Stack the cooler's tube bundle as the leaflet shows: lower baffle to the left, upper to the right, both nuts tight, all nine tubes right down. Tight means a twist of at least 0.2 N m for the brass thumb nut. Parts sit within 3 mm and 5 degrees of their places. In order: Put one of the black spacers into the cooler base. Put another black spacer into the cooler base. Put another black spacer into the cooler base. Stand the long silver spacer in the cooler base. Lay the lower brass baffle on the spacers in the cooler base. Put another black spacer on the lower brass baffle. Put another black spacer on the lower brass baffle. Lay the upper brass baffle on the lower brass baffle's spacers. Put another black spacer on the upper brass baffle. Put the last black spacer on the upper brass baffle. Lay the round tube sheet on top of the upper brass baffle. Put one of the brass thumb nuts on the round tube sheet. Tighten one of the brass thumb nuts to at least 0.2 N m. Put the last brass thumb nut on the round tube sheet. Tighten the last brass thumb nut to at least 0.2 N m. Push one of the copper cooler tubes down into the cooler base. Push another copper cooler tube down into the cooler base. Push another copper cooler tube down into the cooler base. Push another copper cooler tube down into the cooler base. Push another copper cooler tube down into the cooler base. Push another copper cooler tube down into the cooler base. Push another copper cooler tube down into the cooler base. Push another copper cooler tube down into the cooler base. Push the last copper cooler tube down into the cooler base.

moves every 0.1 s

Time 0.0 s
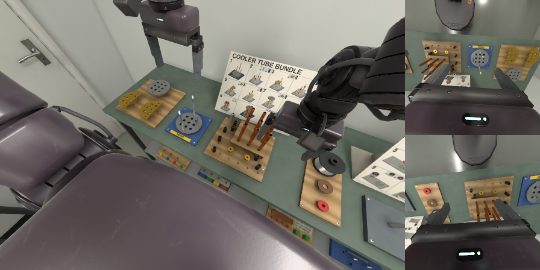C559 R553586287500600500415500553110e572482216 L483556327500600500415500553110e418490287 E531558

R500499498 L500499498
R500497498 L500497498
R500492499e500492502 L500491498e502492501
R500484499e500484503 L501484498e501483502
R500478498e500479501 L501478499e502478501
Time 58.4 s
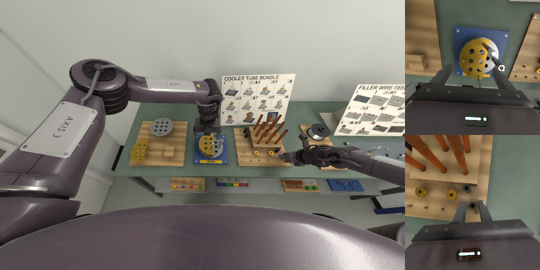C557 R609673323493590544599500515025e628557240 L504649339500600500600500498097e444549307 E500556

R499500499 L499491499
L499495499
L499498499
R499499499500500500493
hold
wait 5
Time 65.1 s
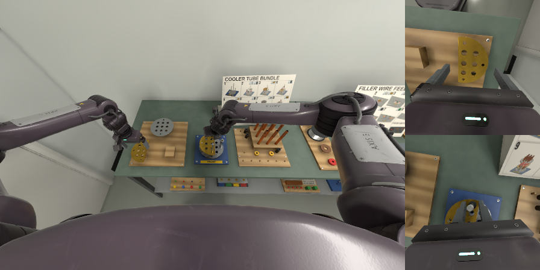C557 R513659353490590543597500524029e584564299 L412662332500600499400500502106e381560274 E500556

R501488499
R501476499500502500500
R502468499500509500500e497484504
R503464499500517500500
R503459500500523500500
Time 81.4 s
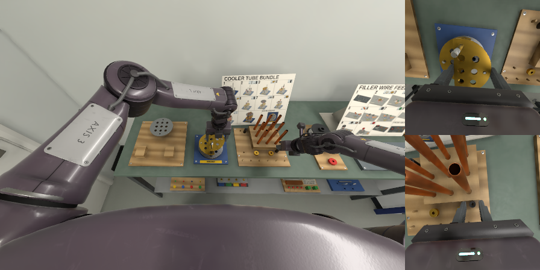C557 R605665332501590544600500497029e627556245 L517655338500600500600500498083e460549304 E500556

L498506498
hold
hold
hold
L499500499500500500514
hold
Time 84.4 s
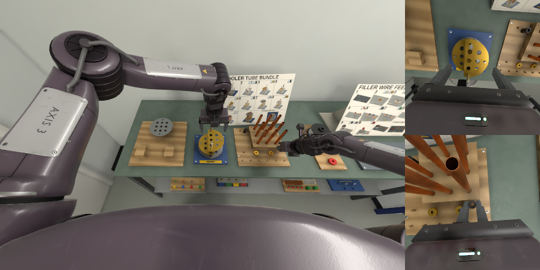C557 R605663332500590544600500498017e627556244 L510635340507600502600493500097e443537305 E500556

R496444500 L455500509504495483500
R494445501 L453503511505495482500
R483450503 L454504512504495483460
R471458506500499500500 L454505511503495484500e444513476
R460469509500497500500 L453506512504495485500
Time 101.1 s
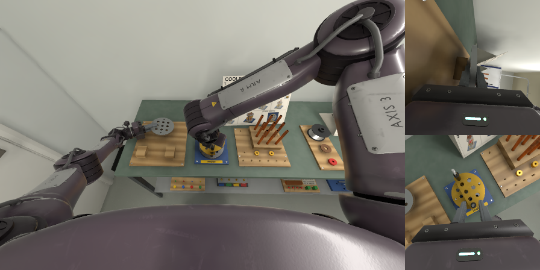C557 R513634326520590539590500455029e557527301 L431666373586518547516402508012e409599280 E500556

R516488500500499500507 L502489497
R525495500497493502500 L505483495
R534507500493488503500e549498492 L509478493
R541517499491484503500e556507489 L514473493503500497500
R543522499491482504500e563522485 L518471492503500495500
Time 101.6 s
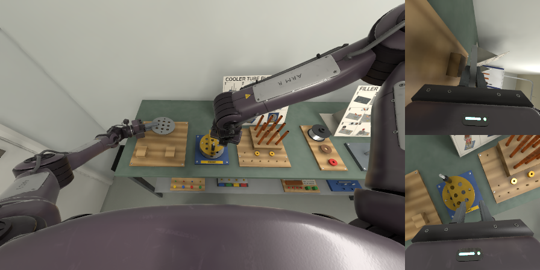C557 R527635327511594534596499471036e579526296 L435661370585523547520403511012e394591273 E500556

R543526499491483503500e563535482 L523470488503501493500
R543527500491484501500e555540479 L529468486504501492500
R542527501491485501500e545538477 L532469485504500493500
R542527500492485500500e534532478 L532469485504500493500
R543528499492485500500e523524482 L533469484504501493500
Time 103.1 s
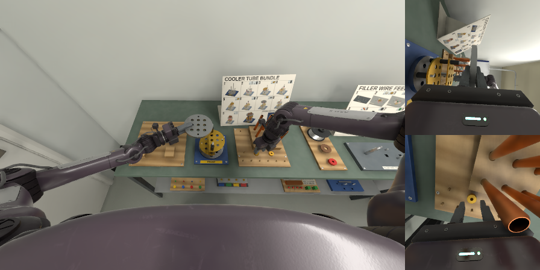C557 R576668328500600500595500532036e612555278 L487632346588503548503400501012e384588263 E500556

L536496482
R500499499 L530497485
L522497488
L511498493
L505499495
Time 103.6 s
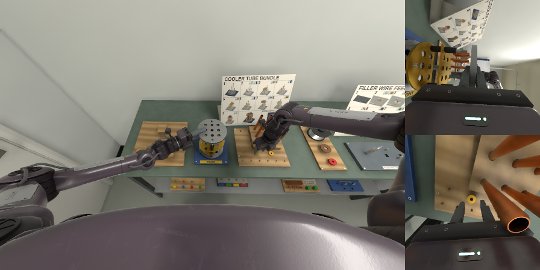C557 R576668328500600500595500532036e612555278 L503633339588502548502400501012e388593265 E500556

L501498497
hold
L500496498501500496500
hold
hold
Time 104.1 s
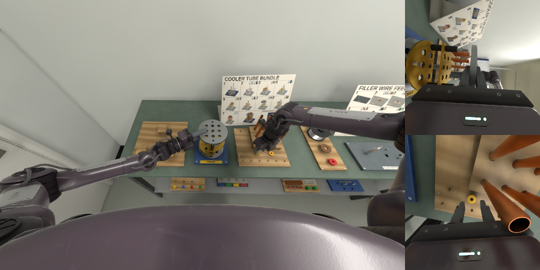C557 R576668328500600500595500532036e612555278 L504634338588501548501400500012e389594265 E500556

L500496499501500497500
hold
hold
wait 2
R499498498 L500495498
R498498498 L501494498
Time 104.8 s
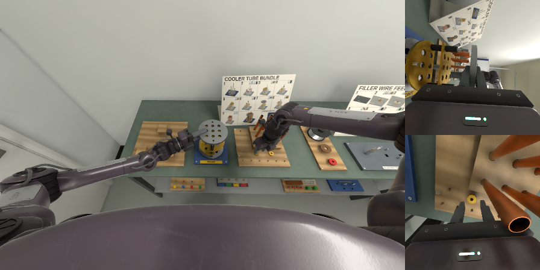C557 R576668328500600500595500532036e612555278 L504634338588501548501400500012e389594265 E500556

hold
L500495499501500497500
L499496499
hold
L499497499
L499499499
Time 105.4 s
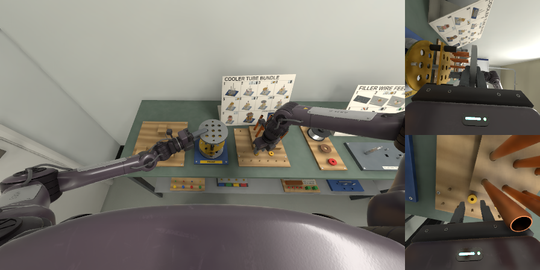C557 R576668328500600500595500532036e612555278 L504633338588501548501400500012e389594265 E500556

L499501500500501497500
L499502500
L499502501501500497500
L500502499
L500502498
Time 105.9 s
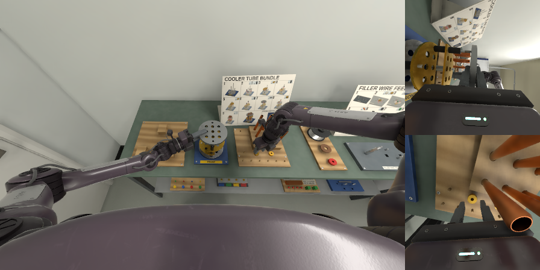C557 R576668328500600500595500532036e612555278 L504637339588500547500400500012e391596265 E500556

L500502498
L499503498
L499505499
L499508499
L499508498
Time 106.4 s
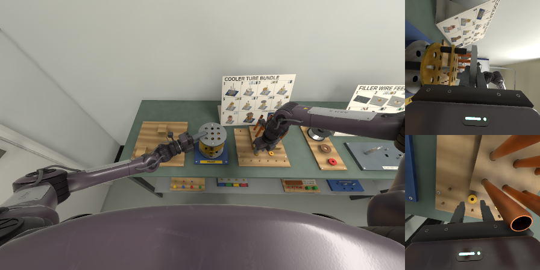C557 R576668328500600500595500532036e612555278 L504641339588500547499400500012e393598265 E500556

L499508498
L499511498
L499511498
L499511498
R500500500
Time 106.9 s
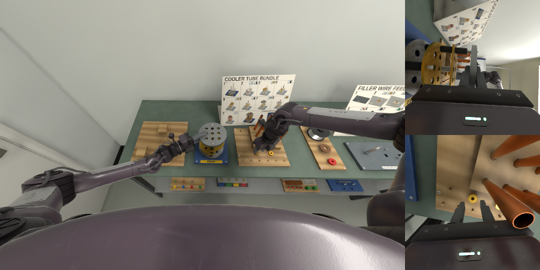C557 R576668329500600500595500532036e612555280 L504642340588495547494400500012e395600266 E500556

L499511498
hold
L499508498
L499504498
L499499498
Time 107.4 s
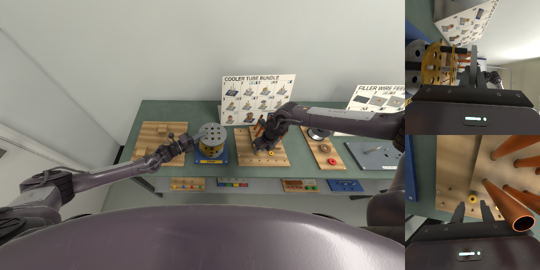C557 R576668329500600500595500532036e612555279 L504641340588496547496400500012e395600265 E500556

L499494498
L499491498
L499490498
L500491498
L500496498
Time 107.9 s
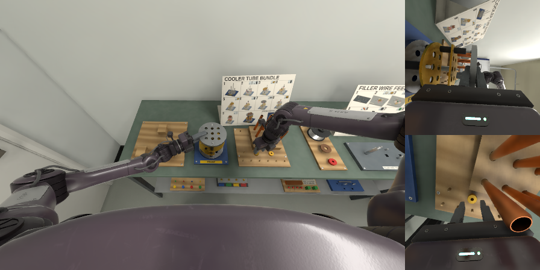C557 R576668328500600500595500532036e612555278 L504640339588500547500400500012e392597265 E500556

L500502499
L500506499
L500508499
L500505498
L499501498
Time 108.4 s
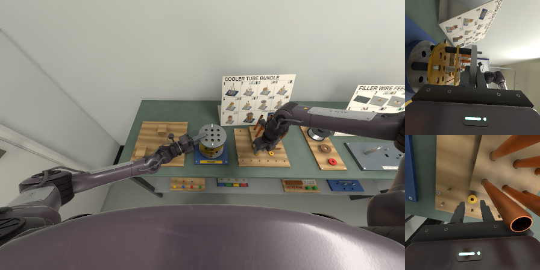C557 R576668328500600500595500532036e612555278 L504644339588499547499400500012e394600265 E500556

hold
hold
hold
L499502498500500502516
hold
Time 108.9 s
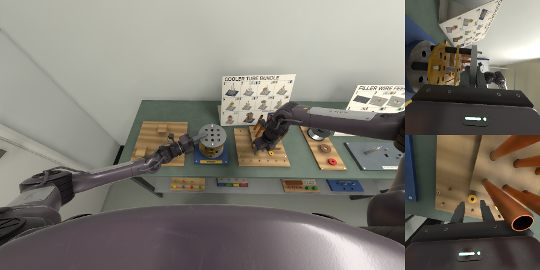C557 R576668328500600500595500532036e612555279 L504644340588499547499400500012e394600265 E500556

hold
hold
hold
hold
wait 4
L500501500
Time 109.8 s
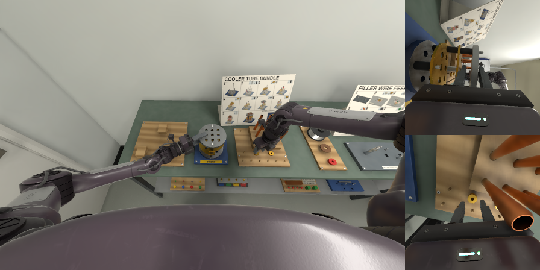C557 R576668328500600500595500532036e612555279 L504645340588500547500400500028e394600265 E500556

hold
hold
hold
R500506499 L492499495
R500514499 L484499491
R499516498 L477500487e486490493
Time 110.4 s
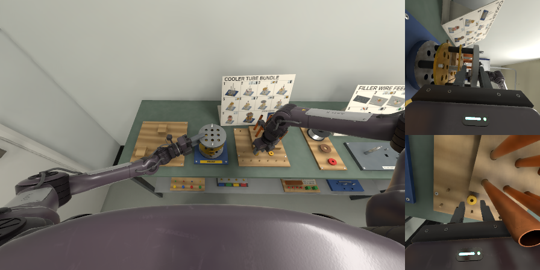C557 R576671328500600500595500532036e611557280 L500645338588500547500400500028e392599264 E500556

R499515498500500500479 L474499485
R500511499 L477499487
R499507499 L484499490
R500503499 L490499493
L494500496
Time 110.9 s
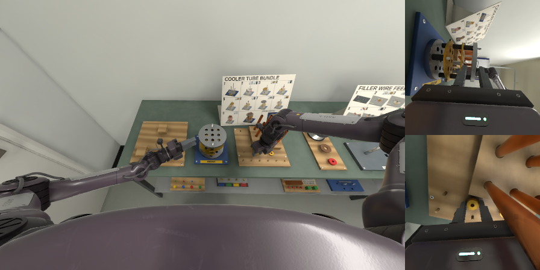C557 R576677328500600500595500532026e610560281 L490645332588500547500400500028e386594259 E500556

L497499498
hold
L500499499
hold
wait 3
R500489499 L490495495
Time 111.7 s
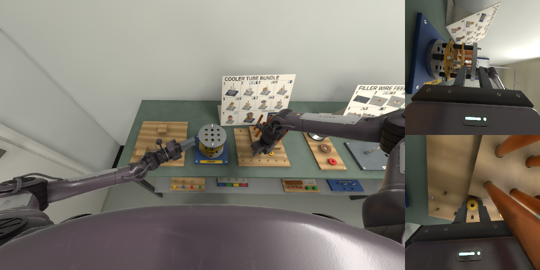C557 R576677328500600500595500532025e610560281 L490645332588500547500400500028e385594259 E500556

R500477499500498500500 L479491492
R499465499500487500500 L468487488
R498456498500475500500 L462484485
R496452500500470500500e503473496 L459483484
R493452502500468499500 L458483484
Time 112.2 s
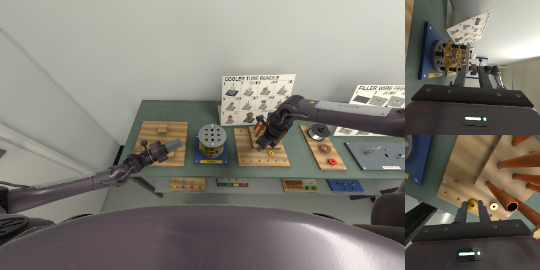C557 R575660328499600500583500555025e614549277 L474639327588500548500400500028e375582250 E500556

R484458506500468499500 L459483486
R474467509499470500500 L461484487
R469476511499468500500 L468486488
R466481513500466500500 L477490491
R462485514500466500500 L488495495
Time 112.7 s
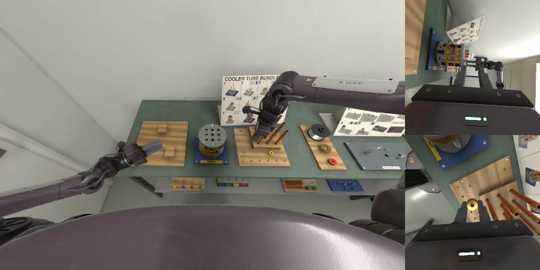C557 R562640334500600500529500596025e607540284 L453631320588500548500400500028e370568242 E500556

R459487515500466500500
R456489516501466501500e461488525
R454490516501468501500e459489523 L501499499
R454491516501468500500
R456491516500466500500
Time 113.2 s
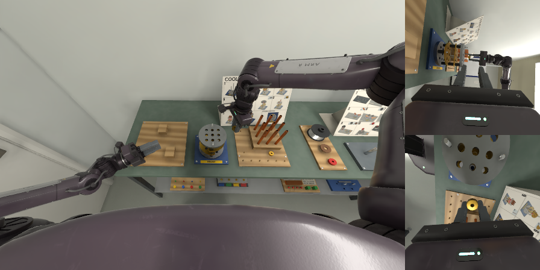C557 R537635344500600500466500594025e586534297 L452630320588500547500400500028e370568241 E500556

R460492515500465501500
R464493513501466501500
R466495512501473500500
R469497511500480500500
R478503507500486500500
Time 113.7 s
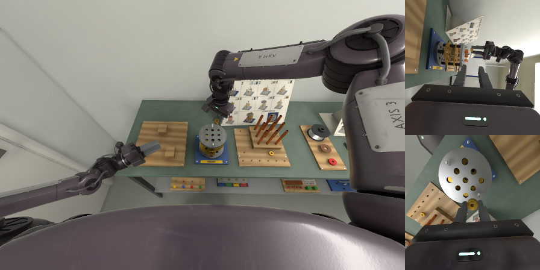C557 R516632352500600500421500562025e565532302 L453630320588500547500400500028e370568241 E500556

R489507503501491501500
R496506501501495501500
hold
R501500499500500500500
hold
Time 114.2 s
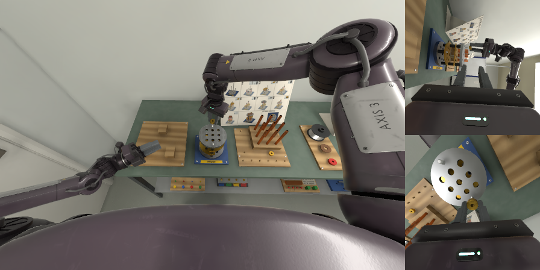C557 R513634353500600500416500554025e561533303 L453630319588500547500400500028e370568241 E500556

hold
hold
hold
hold
R503499498 L502499499
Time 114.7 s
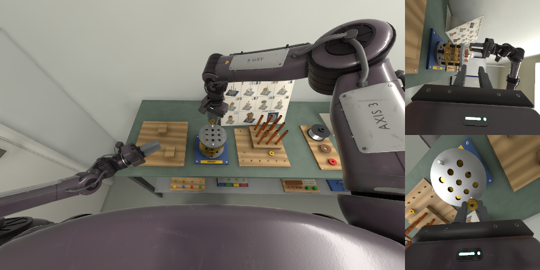C557 R513635353500600500416500554025e561534303 L453630320588500547500400500028e370568241 E500556

R503500498 L503499499
hold
R502499499
hold
hold
R501502499
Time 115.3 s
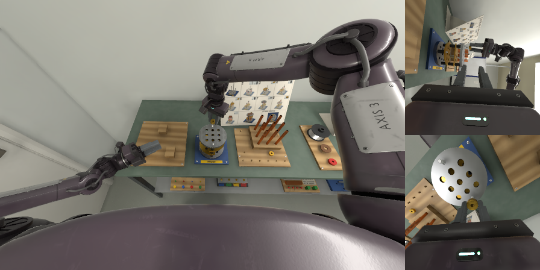C557 R514635353500600500416500554025e562533303 L453630320588500547500400500028e370568241 E500556

R500504499
R500506498
R501506498
R502506499
R502506499
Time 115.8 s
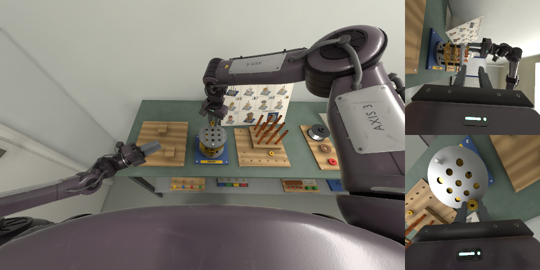C557 R513638353500600500416500554025e561536304 L453630320588500547500400500028e370568241 E500556

R501506499
R501505499
R501503499
hold
hold
hold
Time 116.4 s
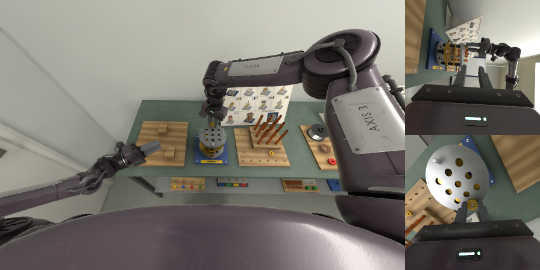C557 R513640354500600500416500554025e560537305 L453630320588500547500400500028e370568242 E500556

R502501499500522500500
R502501499500545500500
R502501498500553500500
R502501498500554500500
R501501498500554500500 L501499499
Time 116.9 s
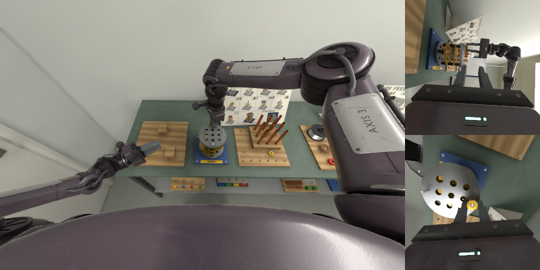C557 R514640353500600500475500597025e564542305 L453630320588500547500400500028e370568241 E500556

R501501498500554500500
R501501498500555500500
R501501498500555500500e501505500
R500501498500554500500e499498500
R500501498500554500500
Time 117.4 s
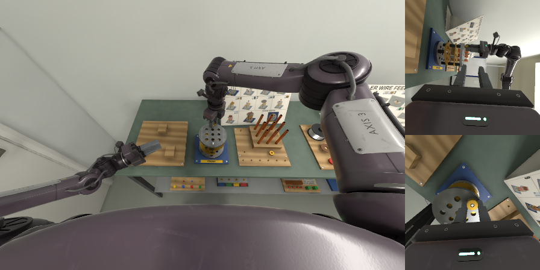C557 R514639352500600500570500572025e565545305 L453630320588500547500400500028e370568241 E500556

R500501499500554500500e498503501
R500501499500554500500e497501501
R500501499500554500500e497499500
R500501500500553500500e495499500
R500501500500553500500
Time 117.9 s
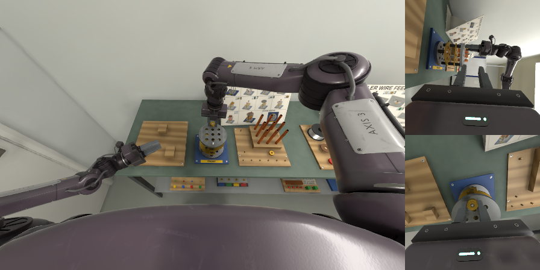C557 R513639352500600500597500478025e565545305 L453629320588500547500400500028e370568241 E500556

R500501500500554500500e496503501
R500501500500554500500e495499501
R500501501500554500500e495500501
R500501501500554500500e494502500
R501501501500553500500e496503500
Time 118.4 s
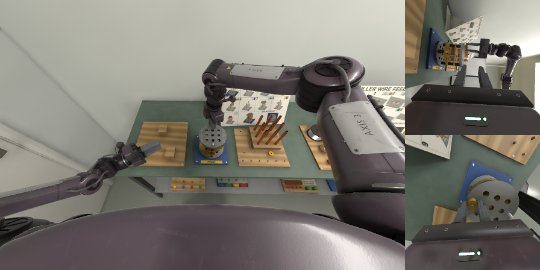C557 R512641352500600500541500409025e564547305 L453631320588500547500400500028e370569241 E500556

R501501501500554500500e496502501
R501501501500554500500e496502501
R502501501500553500500e496502500
R502501501500553500500e495502501
R502501501500554500500e498503501
